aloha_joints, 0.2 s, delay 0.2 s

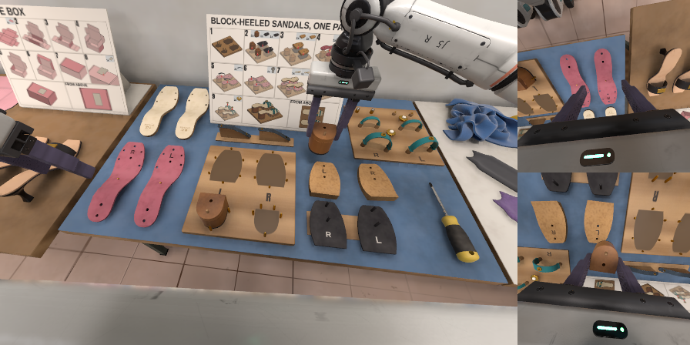R joints 89 28 -83 80 -92 96 -119, 532 -144 104, 0 0 -100, 14 99 0, 58. L joints 128 97 -111 130 89 -92 30, 357 400 148, 27 -1 -96, 6 100 0, 85. Torso joints 359. Head 3 55. Camera 142 4 468, 57 3 -82, 5 -100 0
[2.225, 1.693, -1.938, 2.267, 1.557, -1.604, 0.519, 0.66, 1.557, 0.485, -1.457, 1.405, -1.606, 1.675, -2.081, 0.45, 0.359, 0.048, 0.958]

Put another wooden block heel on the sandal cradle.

[2.226, 1.693, -1.937, 2.267, 1.557, -1.604, 0.519, 0.66, 1.551, 0.478, -1.440, 1.669, -1.571, 1.692, -1.837, 0.41, 0.359, 0.048, 0.958]
